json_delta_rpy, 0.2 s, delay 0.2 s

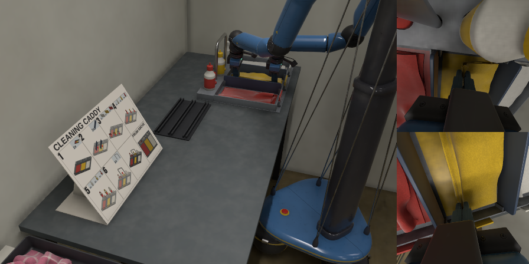R 402 36 863, 14 -16 -98, 64 -74 21, 5. L 551 165 864, 14 -16 -98, 64 -74 21, 7. Base. Camera -888 1228 1708, 72 -42 -56, -50 -87 0

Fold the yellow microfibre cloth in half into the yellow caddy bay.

{"right": {"position": {"x": -1.3, "y": 2.4, "z": -2.7}, "grip": 0.05}, "left": {"position": {"x": -1.6, "y": 2.0, "z": -2.6}, "grip": 0.07}}
